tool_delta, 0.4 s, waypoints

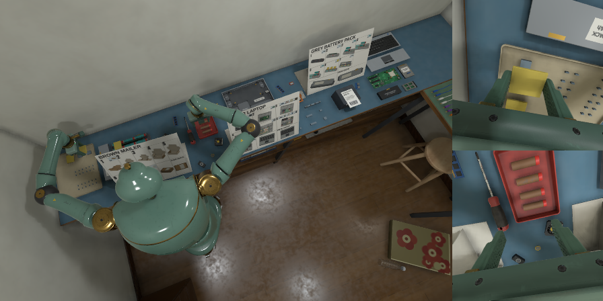R -168 1192 545, 0 100 0, 94 0 34, 73. L -875 1274 413, -1 100 0, 35 0 -93, 50. Base. Camera 1354, -2 95 30, 100 2 0

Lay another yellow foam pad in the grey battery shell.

R500500500 L660518502500501503496 B500500500
